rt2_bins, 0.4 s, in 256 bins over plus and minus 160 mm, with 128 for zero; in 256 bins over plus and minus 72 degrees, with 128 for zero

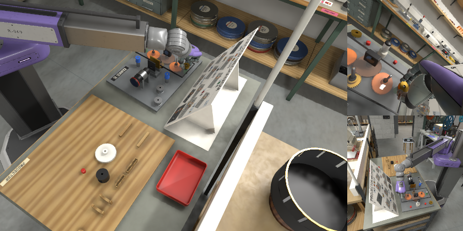R 460 662 65, 1 -1 -100, -26 97 -1, 20, tips 17 29 121, 24 63 123, 5 66 122, -8 28 67, -17 30 58. Base. Camera 1034 111 842, -42 37 -83, 59 80 6

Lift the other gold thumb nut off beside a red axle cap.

0 128 128 128 128 129 151 195 129 115 132 130 136 130 128 135 130 128 129 131 128 128 129 128 128 128
